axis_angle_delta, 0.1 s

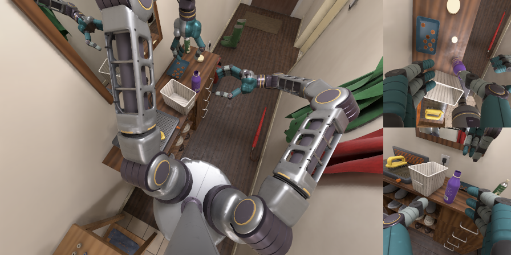R 739 143 158, -24 92 -31, 92 31 23, 116, tips 0 -73 232, 37 71 234, 0 71 234, -37 71 234. L 765 395 283, -1 0 -100, 20 -98 0, 74, tips 0 53 232, 37 -50 234, 0 -50 234, -37 -50 234. Camera 33 27 1019, 35 17 -92, 43 -91 0

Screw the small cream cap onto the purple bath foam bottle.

right position: -0.3 1.2 -2.2; rotation: 0.55 0.56 -0.62 8.1; gripper: 11.6; thumb: 0.0 -0.1 0.0; index: 0.0 0.0 0.0; middle: 0.0 0.0 0.0; ring: 0.0 0.0 0.0
left position: 2.7 -0.7 -1.1; rotation: 0.08 -0.52 0.85 1.0; gripper: 7.5; thumb: 0.0 0.0 0.0; index: 0.0 0.0 0.0; middle: 0.0 0.0 0.0; ring: 0.0 0.0 0.0
